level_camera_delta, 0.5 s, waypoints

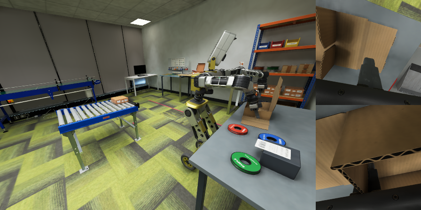R 781 464 810, 31 91 -28, 67 0 74, 3. L 991 388 1077, 3 100 -6, 67 2 74, 0. Base. Camera 1282, -2 36 93, 100 6 0

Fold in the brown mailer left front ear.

R498508499500500500497 L562562550507500503500 B500500500
